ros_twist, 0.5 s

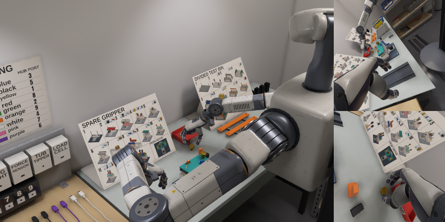R 645 -156 47, 0 0 -100, 79 62 0, 40, tips 15 19 124, 24 74 125, 6 74 125, -10 40 66, -22 39 60. L 415 297 168, 0 0 -100, -8 100 0, 67, tips 15 -6 124, 24 -88 126, 7 -88 126, -10 -40 66, -22 -39 59. Base. Camera -325 947 1059, 63 -60 -50, -69 -72 0

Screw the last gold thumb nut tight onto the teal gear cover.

right_twist: {linear: {x: 0.000, y: 0.002, z: -0.029}, angular: {x: 0.00, y: 0.00, z: 0.00}}
right_gripper: {position: 0.040}
right_thumb: {thumb_x: 0.000, thumb_y: 0.000, thumb_z: 0.000}
right_index: {index_x: 0.000, index_y: 0.000, index_z: 0.000}
right_middle: {middle_x: 0.000, middle_y: 0.000, middle_z: 0.000}
right_ring: {ring_x: 0.000, ring_y: 0.000, ring_z: 0.000}
right_little: {little_x: 0.000, little_y: 0.000, little_z: 0.000}
left_twist: {linear: {x: 0.000, y: 0.000, z: 0.000}, angular: {x: 0.00, y: 0.00, z: 0.00}}
left_gripper: {position: 0.067}
left_thumb: {thumb_x: 0.000, thumb_y: 0.000, thumb_z: 0.000}
left_index: {index_x: 0.000, index_y: 0.000, index_z: 0.000}
left_middle: {middle_x: 0.000, middle_y: 0.000, middle_z: 0.000}
left_ring: {ring_x: 0.000, ring_y: 0.000, ring_z: 0.000}
left_little: {little_x: 0.000, little_y: 0.000, little_z: 0.000}
cmd_vel: {linear: {x: 0.000, y: 0.000}, angular: {z: 0.000}}
